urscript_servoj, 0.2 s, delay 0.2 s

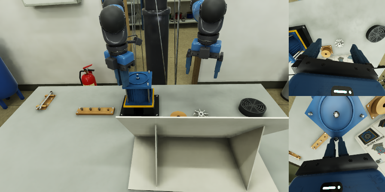R joints -11 15 87 0 -102 45, 519 -130 170, 0 0 -100, 55 83 0, 14. L joints -7 5 101 0 -105 -13, 460 171 169, 0 0 -100, 34 94 0, 94. Torso joints 840. Camera 1042 -4 525, -78 -7 -63, -5 100 -6
servoj([-0.1942, 0.2593, 1.5235, -0.0023, -1.7822, 0.7811]) # right
rq_move(217) # right
servoj([-0.1166, 0.0799, 1.7543, 0.0009, -1.8344, -0.2276]) # left
rq_move(0) # left
set_torso([0.840])

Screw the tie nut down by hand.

servoj([-0.1998, 0.2649, 1.5145, -0.0020, -1.7786, 0.3781]) # right
